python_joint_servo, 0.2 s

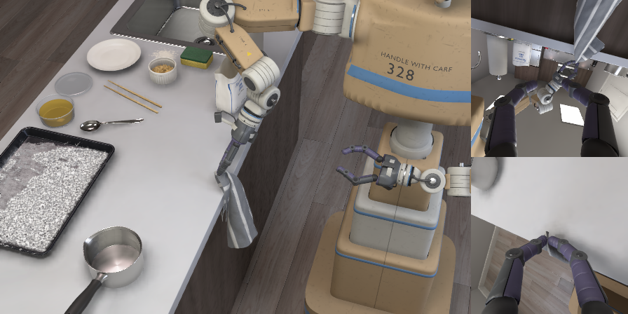R joints 110 69 -132 133 -72 -49 -40, 358 -473 954, 51 -34 -79, -86 -28 -43, 0, tips 0 -10 148, 0 5 148. L joints 48 12 -112 91 20 13 -27, 228 -163 950, -4 -100 -2, 96 -4 -27, 40, tips 0 28 146, 0 -28 147. Torso joints 554. Camera 1513 -12 2239, -66 -24 -71, -32 95 -2
right.servo_j([1.916, 1.204, -2.297, 2.329, -1.250, -0.848, -0.689])
right.gripper.move(0.000)
right.move_thumb(0.000, -0.010, 0.148)
right.move_index(0.000, 0.005, 0.148)
left.servo_j([0.846, 0.216, -1.959, 1.588, 0.348, 0.220, -0.478])
left.gripper.move(0.040)
left.move_thumb(0.000, 0.028, 0.146)
left.move_index(0.000, -0.028, 0.147)
torso.move(0.554)

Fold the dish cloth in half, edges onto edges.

right.servo_j([1.895, 1.314, -2.178, 2.322, -1.199, -0.784, -1.034])
right.move_thumb(0.000, 0.012, 0.137)
right.move_index(0.000, -0.023, 0.132)
left.servo_j([0.790, 0.229, -1.897, 1.509, 0.372, 0.361, -0.345])
